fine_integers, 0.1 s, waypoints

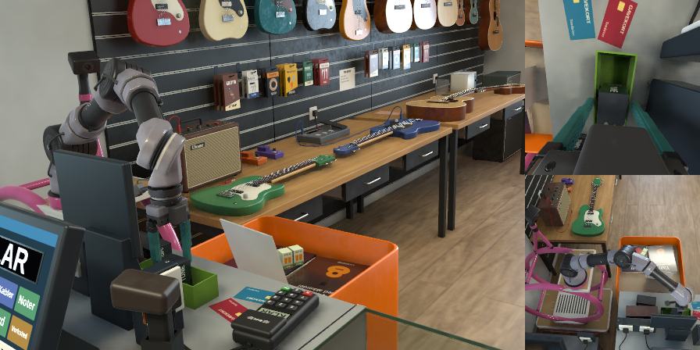R 932 -332 1046, 0 0 -100, 0 -100 0, 70. Camera 1819 -1070 1540, -62 73 -27, 77 63 -6
93212,-33188,104587,-31381,-61,43,7031

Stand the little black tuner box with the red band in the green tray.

92558,-32460,108540,-31391,-54,23,7031
